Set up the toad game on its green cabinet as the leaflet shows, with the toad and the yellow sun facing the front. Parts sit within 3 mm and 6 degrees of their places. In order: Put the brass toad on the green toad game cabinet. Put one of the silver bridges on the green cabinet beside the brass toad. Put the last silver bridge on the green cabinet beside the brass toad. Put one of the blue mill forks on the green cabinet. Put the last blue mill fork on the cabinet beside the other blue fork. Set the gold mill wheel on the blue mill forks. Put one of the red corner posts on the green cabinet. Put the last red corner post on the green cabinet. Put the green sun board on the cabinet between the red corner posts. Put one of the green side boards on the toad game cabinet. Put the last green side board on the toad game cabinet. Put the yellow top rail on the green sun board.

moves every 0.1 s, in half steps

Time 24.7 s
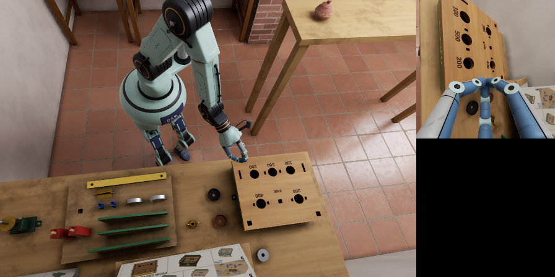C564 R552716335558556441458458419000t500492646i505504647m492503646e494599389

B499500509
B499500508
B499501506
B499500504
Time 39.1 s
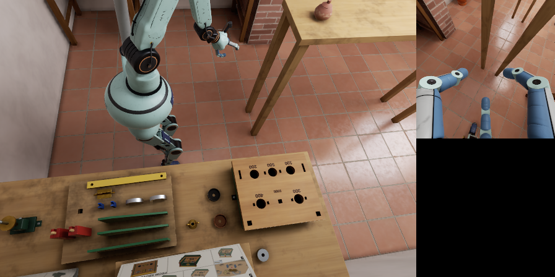C564 R543725500558572538521532407072t500456646i538522647m462522647e486599456

R459510536519516524500
R457510535519516524500
R455510535519516524500
R456510533516518525500
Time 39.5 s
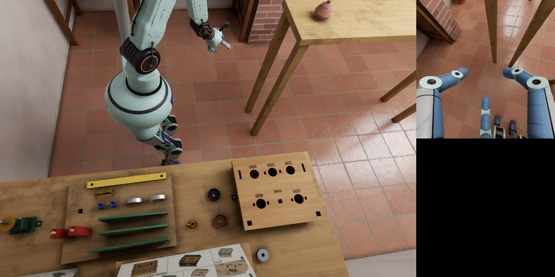C564 R533728508550576541502546411072t500456646i538522647m462522647e483599459

R456510533516518525500
R455508530514518524500
R457508525513518524500
R465506521510514519500
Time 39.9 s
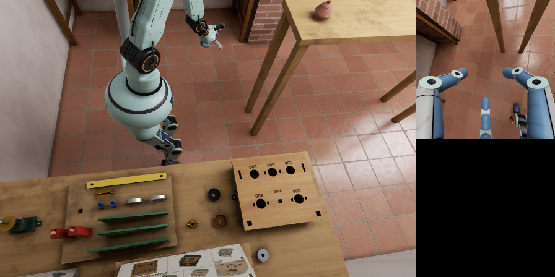C564 R524730514542580543481554418072t500456646i538522647m462522647e481598462

R476504514506508513500
R489502507504504508500
hold
hold
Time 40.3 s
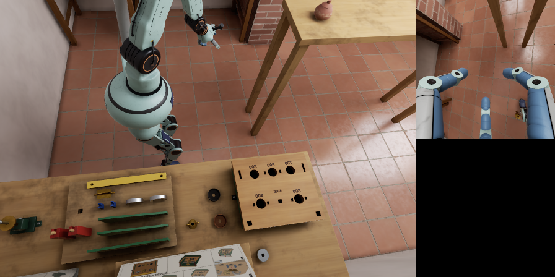C564 R521730515539581543476555420072t500456646i538522647m462522647e480598462

hold
R498506499
R498516499e499516497
R496526500e496528492
R494534498e494538487
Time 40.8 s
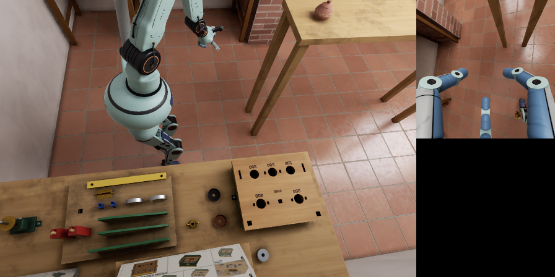C564 R521734515539581543476554419072t500456646i538522647m462522647e481602462

R498534499e494542487
R502544501e497548490
R504548501500500500500e501550496
R504546501e503548499
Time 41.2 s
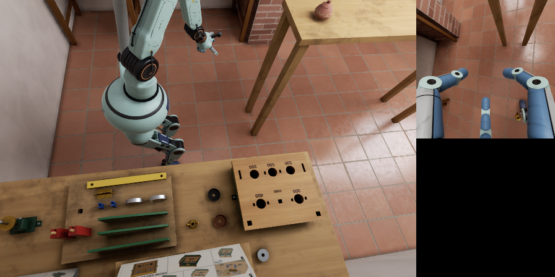C564 R520743515539581543476554420072t500456646i538522647m462522647e480612461

R502542501e500544496
R500538500e496540494
R500538500e498542495
R502540501e499542497
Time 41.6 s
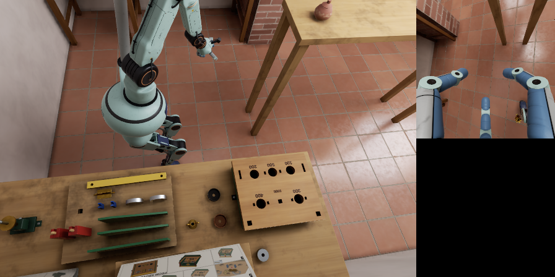C564 R521752515539581543476554420072t500456646i538522647m462522647e480621460

R502540501e499542497
R502540501e501540498
R501544498e504542501
R501542498e504542501
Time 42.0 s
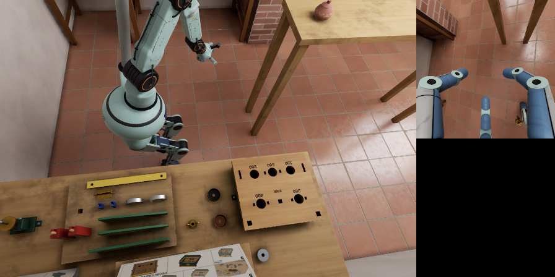C564 R521762515539581543476554419072t500456646i538522647m462522647e480631460

R500538500e503538499
R502538501e503540499
R502538501e503540499
R500540500e504540500
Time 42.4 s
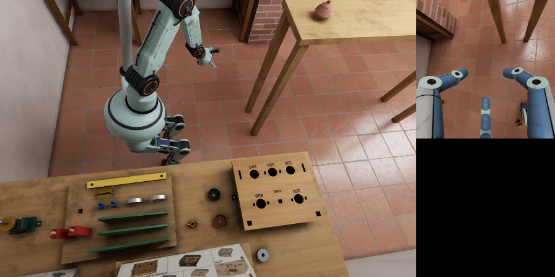C564 R521770515539581543476554420072t500456646i538522647m462522647e481639459

R500542500e504542500
R502542501e504542500
R502540501e504542500
R500542500e504542500
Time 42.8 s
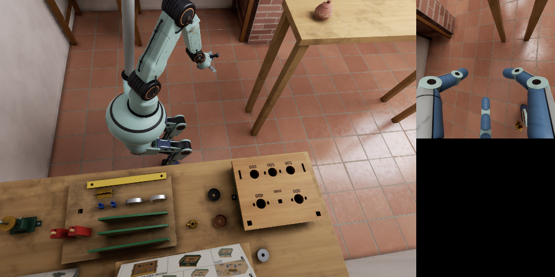C564 R521779515539581543476554420072t500456646i538522647m462522647e482648459

R500540500e503540497
R500540500e505542498
R499538502e504538495
R499538502e504540495
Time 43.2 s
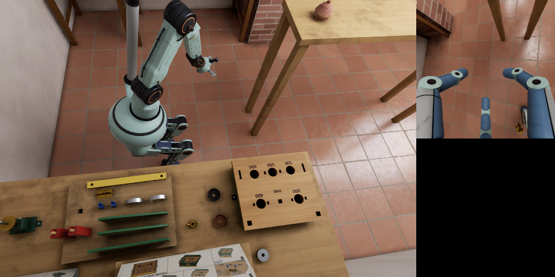C564 R521787515539581543476554420072t500456646i538522647m462522647e483657458

R500540500e506540496
R501538498e506540496
R500532500e501534492
R500522500e497528490
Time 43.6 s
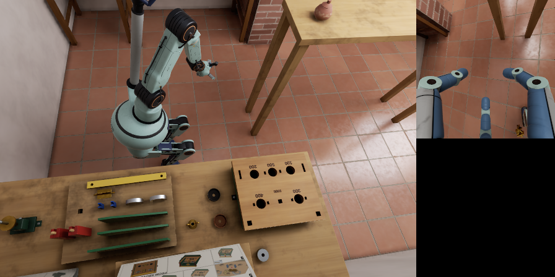C564 R521796515539581543476554420072t500456646i538522647m462522647e484665457

R500516500e498518495
hold
hold
R498502499
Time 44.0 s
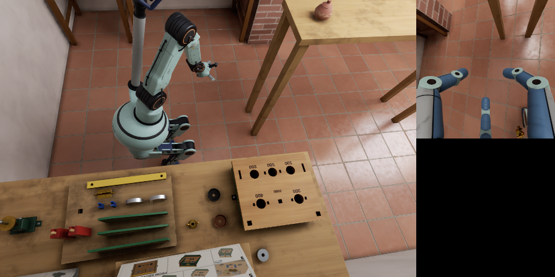C564 R521797515539581543476554420072t500456646i538522647m462522647e483667456

hold
hold
R490518505497496501500
R480540508492492504500
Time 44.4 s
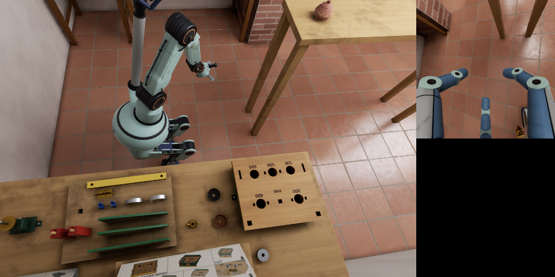C564 R521798515539581543476554419072t500456646i538522647m462522647e484668458

R466564511489490507500
R453580512486486508500
R444590513484482509500
R440592512483482511500
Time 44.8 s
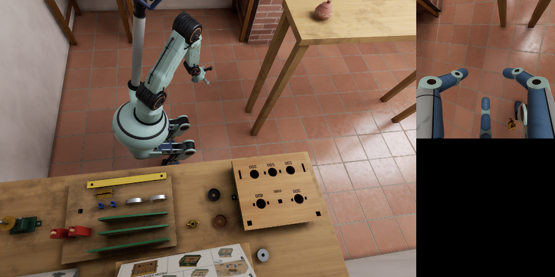C564 R511815518530588538483544412072t500456646i538522647m462522647e490677471

R436592506483482511500
R433592503484482509500
R432590500484480509500
R430588498486480510500
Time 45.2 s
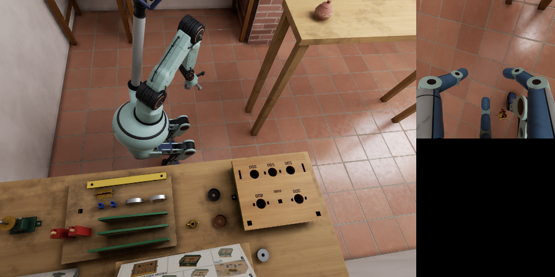C564 R496835519519594530493531405072t500456646i538522647m462522647e493692487

R430586493486482510500
R429586491484482509500
R428584488484480509500
R427584484484480509500
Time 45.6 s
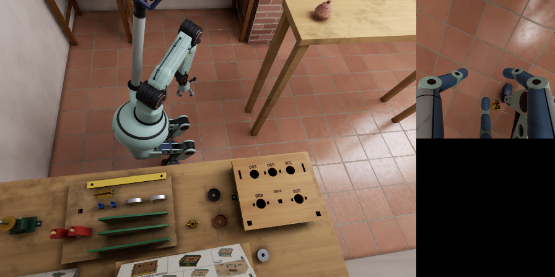C564 R480855516509598520505520402072t500456646i538522647m462522647e492709501

R427582479485480507500
R425578477486480508500
R425578472486480508500
R428576469485482507500
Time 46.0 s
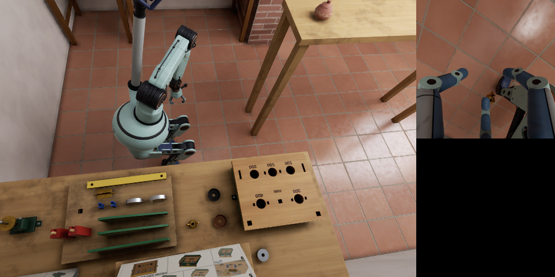C564 R464872511502600510519509402072t500456646i538522647m462522647e485727512

R426576464485482507500
R427574460487480506500
R427574456487480506500
R429572455487480506500
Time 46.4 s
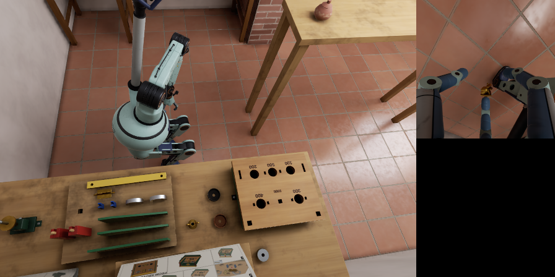C564 R448889502497600498533499406072t500456646i538522647m462522647e474745519

R431572449487480506500
R433570445487482506500
R432570443487482506500
R435568440488482504500
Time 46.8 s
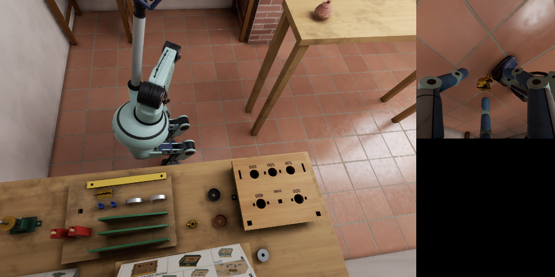C564 R433905490494599487547491412072t500456646i538522647m462522647e461763521

R440564437488482504500
R446558439488482504500
R457546450492486505500
R471532464494492504500
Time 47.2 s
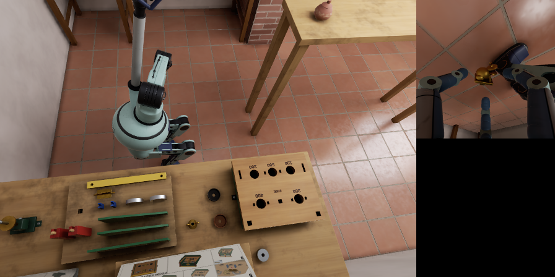C564 R421917477494597478558486420072t500456646i538522647m462522647e447778519

R487516483497496501500
R496504494
hold
hold
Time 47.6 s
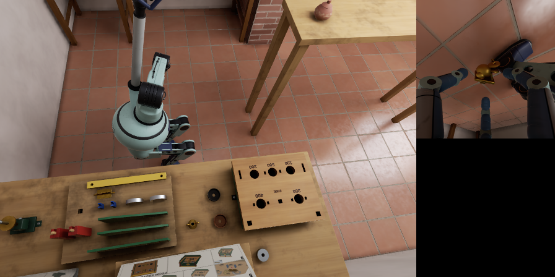C564 R419919475494597477559485421072t500456646i538522647m462522647e445780518

Rt500487500i509505500m509495500
hold
hold
hold
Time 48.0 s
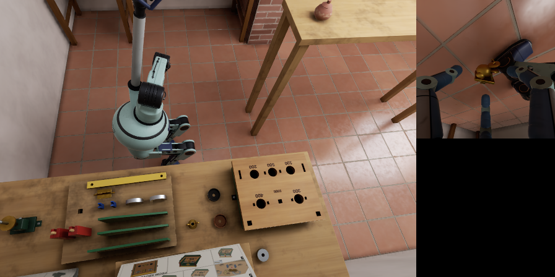C564 R419919475494597477559485421080t500444646i546526647m469518647e445780518

Rt500498500
hold
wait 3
R498512489501496503500
R496524477501494503500
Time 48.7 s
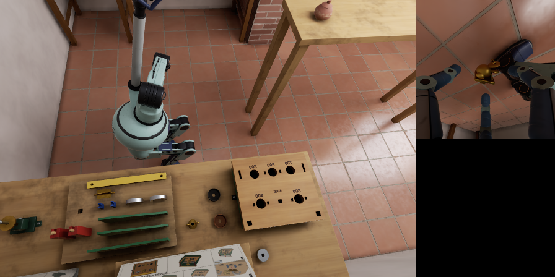C564 R419920474494597477560486422081t500442646i547527647m471517647e446781518

R496532471503492503500
R495534468503490503500
R494530470503492503500
R496526475504492501500
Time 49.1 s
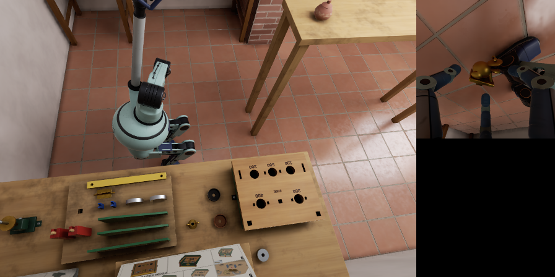C564 R418927467493597478565488425081t500442646i547527647m471517647e446790514

R499516487
hold
R500500500
hold
hold
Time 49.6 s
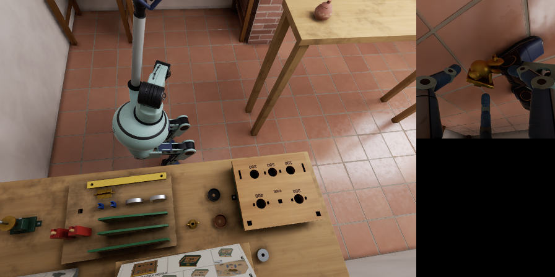C564 R418929466493598479567489427081t500442646i547527647m471517647e446792513

R499506497
R499512497501500503500
R497518497
R498522495500500500500
